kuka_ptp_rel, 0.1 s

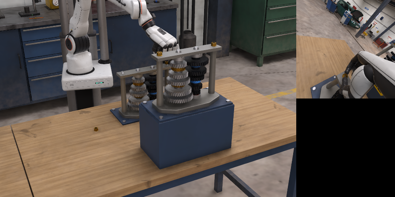R joints -34 17 86 4 49 -40, 584 428 1025, 0 1 -100, 62 79 1, 4, tips 25 48 154, 26 83 156, 9 63 92, -15 60 82, -30 58 74. Torso joints 425. Base. Camera 2315 79 1676, -90 13 -43, 16 99 -2

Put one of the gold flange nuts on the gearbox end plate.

GRIP(0.0)
SET_thumb({thumb_x -0.3, thumb_y -1.2, thumb_z 0.1})
